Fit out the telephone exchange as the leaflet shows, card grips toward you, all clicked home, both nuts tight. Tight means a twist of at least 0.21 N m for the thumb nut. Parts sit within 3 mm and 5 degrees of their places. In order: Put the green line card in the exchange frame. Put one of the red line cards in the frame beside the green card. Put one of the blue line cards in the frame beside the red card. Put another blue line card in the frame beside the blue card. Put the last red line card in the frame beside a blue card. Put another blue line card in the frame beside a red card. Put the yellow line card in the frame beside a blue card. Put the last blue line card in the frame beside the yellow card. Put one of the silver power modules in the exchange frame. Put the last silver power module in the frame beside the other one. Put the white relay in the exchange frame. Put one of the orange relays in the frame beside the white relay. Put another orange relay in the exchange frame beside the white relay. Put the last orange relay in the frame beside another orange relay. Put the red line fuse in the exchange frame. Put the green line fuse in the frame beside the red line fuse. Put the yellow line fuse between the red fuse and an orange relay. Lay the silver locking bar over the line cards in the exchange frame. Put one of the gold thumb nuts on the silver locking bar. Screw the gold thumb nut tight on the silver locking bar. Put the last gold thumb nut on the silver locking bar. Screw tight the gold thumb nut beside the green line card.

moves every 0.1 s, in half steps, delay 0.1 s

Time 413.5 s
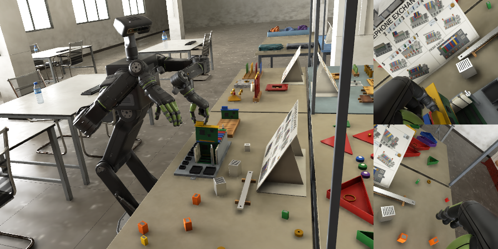C521 R470602538500600500579500438096t515488623i521606624m504606625r487607622l472604602e390599543 L502633602493600500405493530020t515478624i515430625m506455563r490457556l478458551e509581682

Le497498497
hold
hold
L498498504499498502500
L498502506501498503500
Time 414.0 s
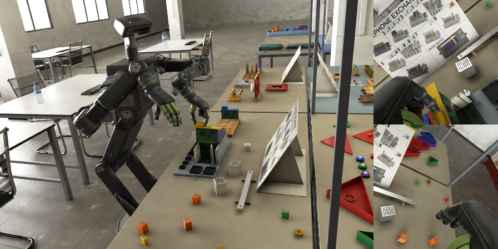C521 R470602537500600500579500438096t515488623i521606624m504606625r487607622l472604602e390598543 L502633602493600500405493530020t514478624i515430625m506455563r490457556l478458551e509581682

L498508504
L499514502
L499516502
L498512504
L498506504
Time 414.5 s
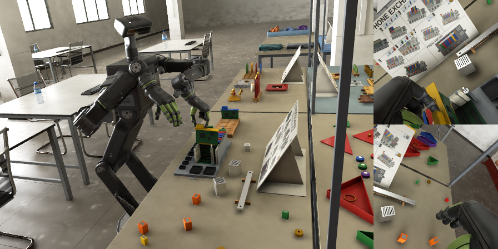C521 R470602537500600500579500438096t515488623i521606624m504606625r487607622l472604602e390598543 L502637602491600501405491530020t514478624i515430625m506455563r490457556l478458551e509583682

hold
L498498504500498500500
hold
L499496502500500500500
hold
